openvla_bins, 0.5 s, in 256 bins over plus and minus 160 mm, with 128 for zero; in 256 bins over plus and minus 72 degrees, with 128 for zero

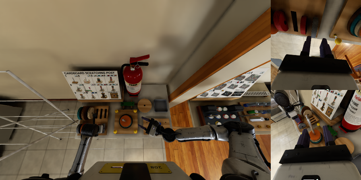R 43 212 594, -86 -30 41, 44 -83 33, 42. L -287 314 730, 1 36 93, 100 -1 0, 29. Base. Head 0 69. Camera 913, 0 -36 -93

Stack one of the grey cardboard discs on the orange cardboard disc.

128 128 128 128 128 128 114 125 136 151 128 128 128 80 128 128 128 128 128
